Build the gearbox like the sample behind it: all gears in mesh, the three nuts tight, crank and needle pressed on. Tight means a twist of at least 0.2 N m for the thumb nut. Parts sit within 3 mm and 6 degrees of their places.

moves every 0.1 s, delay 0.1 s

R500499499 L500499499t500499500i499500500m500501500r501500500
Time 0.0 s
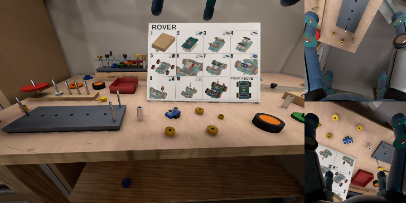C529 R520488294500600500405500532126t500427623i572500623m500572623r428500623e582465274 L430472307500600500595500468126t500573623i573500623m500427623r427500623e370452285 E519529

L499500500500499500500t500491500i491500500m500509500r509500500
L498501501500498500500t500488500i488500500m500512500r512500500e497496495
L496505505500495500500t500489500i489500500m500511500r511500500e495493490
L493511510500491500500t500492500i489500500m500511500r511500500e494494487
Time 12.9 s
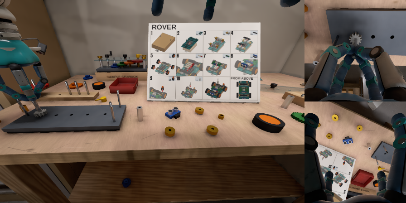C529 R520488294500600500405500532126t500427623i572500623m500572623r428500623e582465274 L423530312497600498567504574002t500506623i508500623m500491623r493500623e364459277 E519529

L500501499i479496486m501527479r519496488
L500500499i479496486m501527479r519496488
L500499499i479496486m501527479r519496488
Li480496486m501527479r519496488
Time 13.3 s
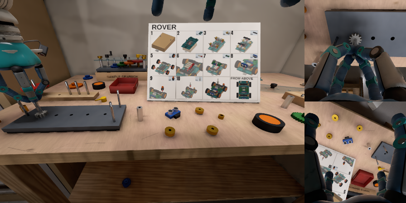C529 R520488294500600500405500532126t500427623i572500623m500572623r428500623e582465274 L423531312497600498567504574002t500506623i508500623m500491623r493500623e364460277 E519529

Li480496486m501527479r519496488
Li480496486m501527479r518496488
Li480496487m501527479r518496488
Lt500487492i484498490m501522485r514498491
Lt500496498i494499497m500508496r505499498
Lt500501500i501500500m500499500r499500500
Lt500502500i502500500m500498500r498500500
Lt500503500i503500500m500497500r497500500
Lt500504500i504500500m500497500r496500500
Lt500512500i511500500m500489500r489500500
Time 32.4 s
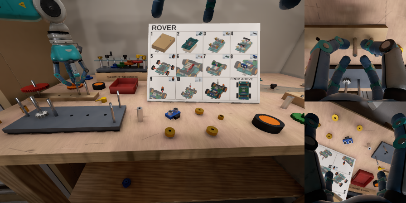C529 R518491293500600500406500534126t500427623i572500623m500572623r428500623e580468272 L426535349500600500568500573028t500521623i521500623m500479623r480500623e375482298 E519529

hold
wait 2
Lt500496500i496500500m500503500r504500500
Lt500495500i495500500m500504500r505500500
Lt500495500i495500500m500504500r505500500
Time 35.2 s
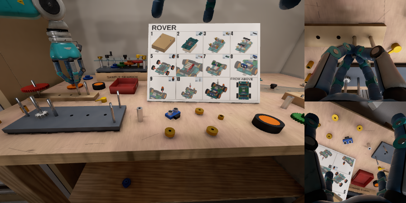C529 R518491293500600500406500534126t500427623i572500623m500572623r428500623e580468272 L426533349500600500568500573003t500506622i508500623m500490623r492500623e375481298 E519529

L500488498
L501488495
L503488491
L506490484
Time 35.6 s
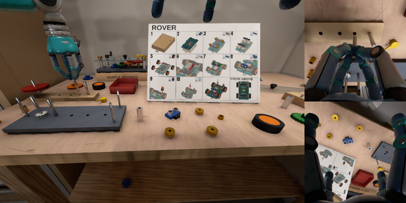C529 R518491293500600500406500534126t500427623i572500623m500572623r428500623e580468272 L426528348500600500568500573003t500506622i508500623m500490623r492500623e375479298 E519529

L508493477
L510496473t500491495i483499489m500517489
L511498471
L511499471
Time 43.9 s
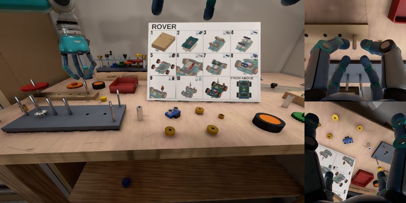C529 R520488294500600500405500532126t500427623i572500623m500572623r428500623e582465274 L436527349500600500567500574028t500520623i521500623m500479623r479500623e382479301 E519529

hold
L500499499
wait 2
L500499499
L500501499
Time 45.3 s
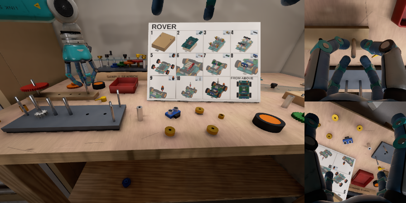C529 R520488294500600500405500532126t500427623i572500623m500572623r428500623e582465274 L437533349500600500567500574028t500520623i521500623m500479623r479500623e383481301 E519529

hold
hold
hold
L500497499
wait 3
Lt500494500i496500500m500505500r505500500
hold
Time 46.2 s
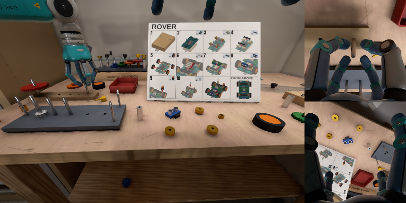C529 R520488294500600500405500532126t500427623i572500623m500572623r428500623e582465274 L437532349500600500567500574028t500520623i521500623m500479623r479500623e383481301 E519529

Lt500494500i495500500m500505500r505500500
Lt500494500i495500500m500505500r506500500
Lt500494500i495500500m500505500r506500500
Lt500494500i495500500m500505500r506500500
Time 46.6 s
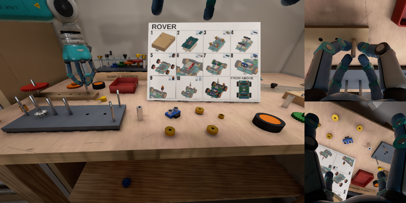C529 R520488294500600500405500532126t500427623i572500623m500572623r428500623e582465274 L437532349500600500567500574015t500513624i516500623m500485623r485500624e383481301 E519529

Lt500494500i495500500m500506500r506500500
Lt500494500i495500500m500506500r506500500
Lt500499499i495500500m500501499r506500499
Lt500497498i498500499m500504498r504500498
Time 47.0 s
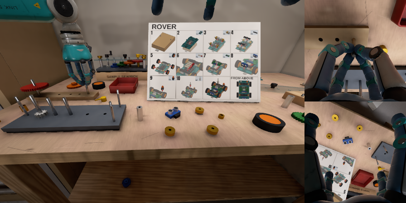C529 R520488294500600500405500532126t500427623i572500623m500572623r428500623e582465274 L437532349500600500567500574005t500507624i511500624m500489624r491500624e383481301 E519529

Lt500492496i492500496m500510495r509500495
Lt500488493i486500491m500516491r514500491
Lt500487492i483500489m500520488r517500489
Lr516500490
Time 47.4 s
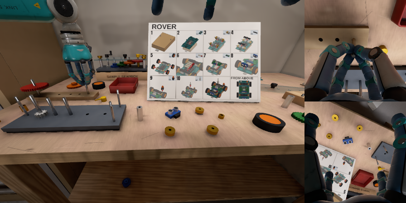C529 R520488294500600500405500532126t500427623i572500623m500572623r428500623e582465274 L437532349500600500567500574003t500506624i510500623m500489624r493500623e383481301 E519529

Lt500488493m500519489
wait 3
L499497499
L499496499
L499494500
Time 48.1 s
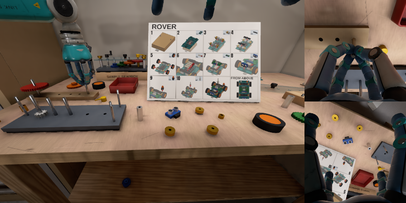C529 R520488294500600500405500532126t500427623i572500623m500572623r428500623e582465274 L437532349500600500567500574002t500505623i509500623m500489624r494500623e383481301 E519529

L499492500
L499491499i484499490r515499491
L500491498
L500490498
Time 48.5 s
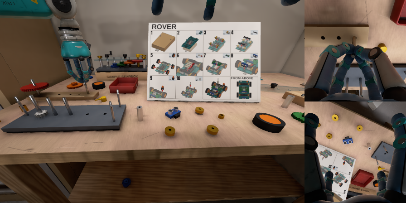C529 R520488294500600500405500532126t500427623i572500623m500572623r428500623e582465274 L436530349500600500567500574002t500505623i509500623m500489624r494500623e382480301 E519529

L500488498
L501486498
L504487495i484499490r514499491
L506489490
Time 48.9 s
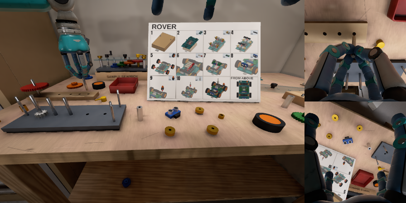C529 R520488294500600500405500532126t500427623i572500623m500572623r428500623e582465274 L437525348500600500567500575002t500505623i509500623m500489624r494500623e382478301 E519529

L508491482
L510493476i484499489m500520488r514499491
L511496473i484499489r514499491
L512498471i484499490r514499492
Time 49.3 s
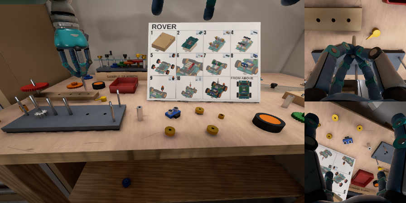C529 R520488294500600500405500532126t500427623i572500623m500572623r428500623e582465274 L441522340500600500567500574002t500505623i509500622m500490624r494500623e381477300 E519529

L513498471i484499490r514499492
L514498471i484499490r514498492
L514499471i484498490r514498491
L513500471i484498490r514498491
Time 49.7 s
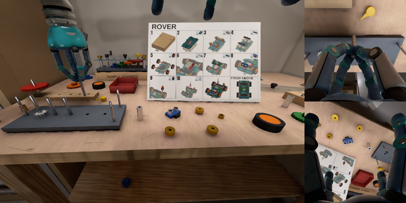C529 R520488294500600500405500532126t500427623i572500623m500572623r428500623e582465274 L447522328500600501567500574002t500505623i509500622m500490624r494500623e381477300 E519529

L512499472i484498490r514498491
L511499474i484498490r513498492
L509500480i484498490r513498492
L506502486i484498490r513498492
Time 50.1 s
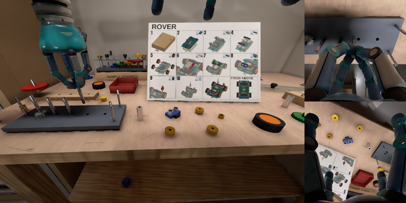C529 R520488294500600500405500532126t500427623i572500623m500572623r428500623e582465274 L452523317500600500567500574002t500505623i509500622m500490624r494500623e382478301 E519529

L504504491i484498490r513498492
L502506495i484498490r513498492
L501506498i484498490r513498492
L501505499i484498490r513498492
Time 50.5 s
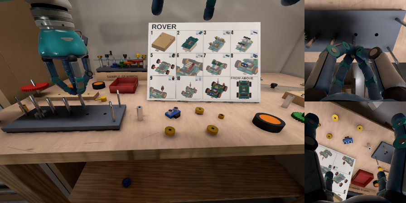C529 R520488294500600500405500532126t500427623i572500623m500572623r428500623e582465274 L454526314500600500567500574002t500505623i509500622m500490624r494500623e383480301 E519529

L500503499i484498490r513498492
L500501499i484498490r513498492
Li484498490r513498492
Li484498490m500520487r513497492
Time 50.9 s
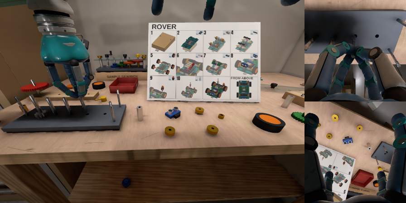C529 R520488294500600500405500532126t500427623i572500623m500572623r428500623e582465274 L454528313500600500567500574002t500505623i509500622m500490624r494500623e383481301 E519529

Lt500489493i484498490r513497492
Li484497490r513497492
Li484497490r513497492
L500498499499500500500i484497490r513497492
L501499499498500499500i484497490r513497492
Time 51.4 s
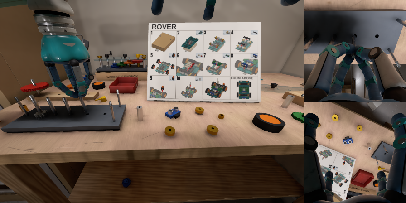C529 R520488294500600500405500532126t500427623i572500623m500572623r428500623e582465274 L454528313500600500567500574002t500505623i509500622m500490623r494500623e383482301 E519529

L502499499497500499500i484497490r513497492
L502499499497500500500i484497490r513497492
Li484497490m500520487r513497492
Li484497490r512497492
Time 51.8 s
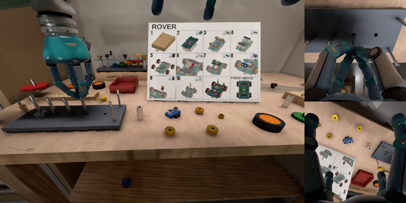C529 R520488294500600500405500532126t500427623i572500623m500572623r428500623e582465274 L455528313500600496567503574002t500505623i509500622m500490623r494500623e384482302 E519529

Li484497490r512497492
Li484497490r512497493
Li484497490r512497493
L500499500i484497490r512497493
L499499500i484497490r512497493
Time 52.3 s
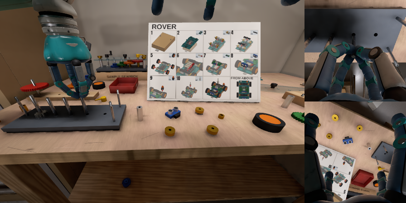C529 R520488294500600500405500532126t500427623i572500623m500572623r428500623e582465274 L455528313500600496567503574002t500505623i509500622m500490623r493500623e384482302 E519529

L499500500i484497490r512497493
L499500500i484497490m500521487r512497493
L500501499i484497490r512497493
Li484497490r512497493
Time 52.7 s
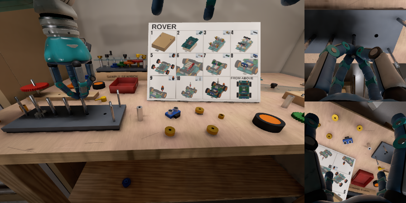C529 R520488294500600500405500532126t500427623i572500623m500572623r428500623e582465274 L455529314500600496567503574002t500505623i509500622m500490623r493500623e384483302 E519529

L500500499i484497490r512497493
Li484497490r512497493
L500500499i484497490r512497493
L500501500i484497490r512497493
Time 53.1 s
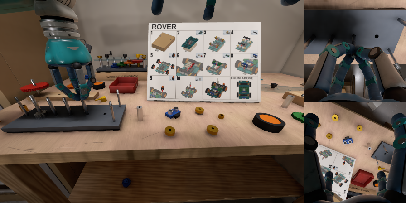C529 R520488294500600500405500532126t500427623i572500623m500572623r428500623e582465274 L455529313500600496567503574002t500505623i509500622m500490623r493500623e384483302 E519529

L500502500i484497490r512497494
L500501499i484497490r512497494
L500501499i484497490r512497493
L500502500i484497490r512497493
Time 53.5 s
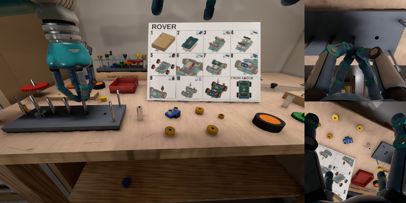C529 R520488294500600500405500532126t500427623i572500623m500572623r428500623e582465274 L455531314500600496567503574002t500505623i509500622m500490623r493500623e384484302 E519529

L499502500i484497490r512497493
Li484497490r512497493
L499500499i484497490r512497493
Li484497490r512497493
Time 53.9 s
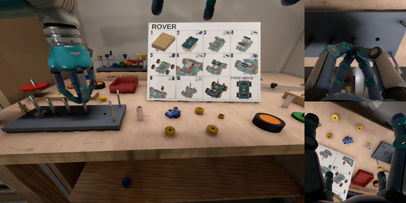C529 R520488294500600500405500532126t500427623i572500623m500572623r428500623e582465274 L455532314500600496567503574002t500505623i509500622m500490623r493500623e384484301 E519529

L500499499i484497490r512497493
Li484497490r512497493
Li484497490r512497493
Li484497490r512497493
Lt500491495i487498493m500516490r509497495
Lt500497499i496499498m500506498r503499499
Lt500501500i501500500m500499500r499500500
Lt500502500i502500500m500498500r498500500
Lt500503499i503500499m500497499r497500499
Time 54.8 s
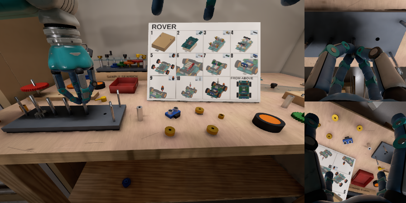C529 R520488294500600500405500532126t500427623i572500623m500572623r428500623e582465274 L455532314500600496567503574004t500506624i510500623m500489624r493500624e384484301 E519529

Lt500504500i504500500m500496500r496500500
Lt500513500i512500500m500489500r488500500
Lt500515500i513500501m500489500r486500500
Li508500501m500492500
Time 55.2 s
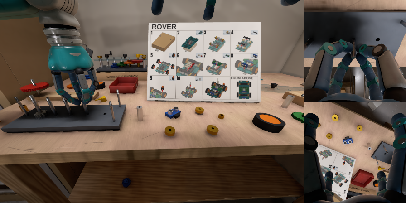C529 R520488294500600500405500532126t500427623i572500623m500572623r428500623e582465274 L455532314500600496567503574015t500512623i515500622m500484624r488500623e384484301 E519529

hold
Li501500500m500499500
hold
hold
hold
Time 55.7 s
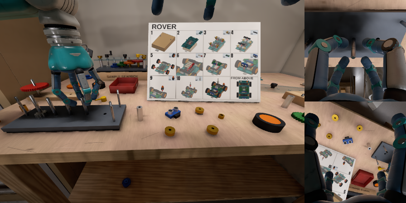C529 R520488294500600500405500532126t500427623i572500623m500572623r428500623e582465274 L455532314500600496567503574034t500524623i524500623m500476623r476500623e384484301 E519529

L500497500
L500493500
L500489500
L500483501
L501479501
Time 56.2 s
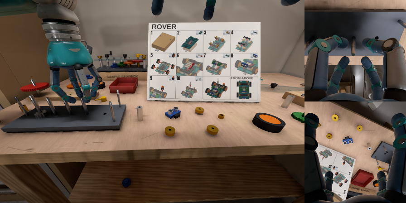C529 R520488294500600500405500532126t500427623i572500623m500572623r428500623e582465274 L455530314500600496567503574034t500524623i524500623m500476623r476500623e384484302 E519529

L500481500
L499486499
L499492498
L500496499
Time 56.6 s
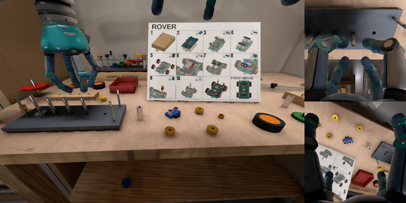C529 R520488294500600500405500532126t500427623i572500623m500572623r428500623e582465274 L455523314500600496567503574034t500524623i524500623m500476623r476500623e384480302 E519529

hold
hold
L497498499
L494498500
L487497501501500500500
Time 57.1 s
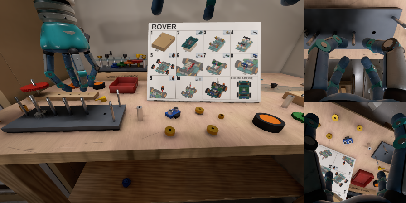C529 R520488294500600500405500532126t500427623i572500623m500572623r428500623e582465274 L454523314500600496567503574034t500524623i524500623m500476623r476500623e384480302 E519529

L479496502
L473494504501500500500
L470494505502500500500
L468495506
